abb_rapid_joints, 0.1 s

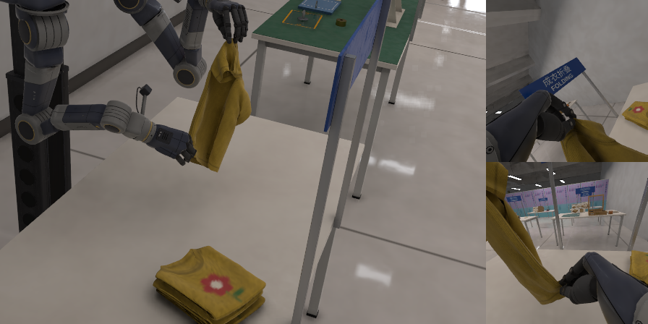R joints 24 -6 -19 115 39 -62 6, 450 -77 175, 15 69 -71, 99 -6 15, 0, tips 13 38 125, 21 50 125, 4 49 126, -12 47 122, -28 49 109. L joints 20 44 -16 126 46 -86 1, 476 83 456, 53 -40 -75, -60 45 -66, 0, tips 21 -46 122, 28 -55 127, 4 -46 123, -12 -47 122, -28 -49 110. Torso joints 654. Base. Camera 1116 -1482 1051, -29 82 -50, 91 39 11
T_ROB_R: MoveAbsJ [23.7,-6.3,-18.8,115.1,38.8,-62.1,6.5], vmax, fine, tool0;
T_ROB_R: g_MoveTo 0.0;
T_ROB_R: Set_thumb [13.3,38.0,125.3];
T_ROB_R: Set_index [21.0,49.6,125.4];
T_ROB_R: Set_middle [3.8,48.9,126.0];
T_ROB_R: Set_ring [-12.4,46.8,121.6];
T_ROB_R: Set_little [-27.8,48.9,109.2];
T_ROB_L: MoveAbsJ [19.7,44.0,-16.3,126.4,45.6,-86.0,0.5], vmax, fine, tool0;
T_ROB_L: g_MoveTo 0.0;
T_ROB_L: Set_thumb [21.2,-46.2,122.2];
T_ROB_L: Set_index [27.5,-55.2,126.7];
T_ROB_L: Set_middle [4.0,-46.2,122.8];
T_ROB_L: Set_ring [-12.0,-47.4,121.7];
T_ROB_L: Set_little [-27.9,-48.8,109.6];
Set_torso [653.7];
Set_base [0.0,0.0,0.0];

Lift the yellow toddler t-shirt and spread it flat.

T_ROB_R: MoveAbsJ [24.0,-5.7,-18.2,116.8,37.6,-63.3,6.0], vmax, fine, tool0;
T_ROB_R: Set_thumb [19.1,73.3,107.8];
T_ROB_R: Set_index [18.9,30.1,116.2];
T_ROB_R: Set_middle [4.9,38.1,120.0];
T_ROB_R: Set_ring [-12.4,46.4,122.0];
T_ROB_R: Set_little [-27.7,49.7,109.2];
T_ROB_L: MoveAbsJ [20.0,44.0,-16.2,126.9,45.1,-86.5,1.0], vmax, fine, tool0;
T_ROB_L: Set_thumb [18.7,-69.5,110.0];
T_ROB_L: Set_index [19.1,-35.0,117.9];
T_ROB_L: Set_middle [4.7,-43.9,121.3];
T_ROB_L: Set_ring [-12.0,-47.2,121.7];
T_ROB_L: Set_little [-27.9,-48.7,109.6];
Set_base [0.1,0.0,0.0];
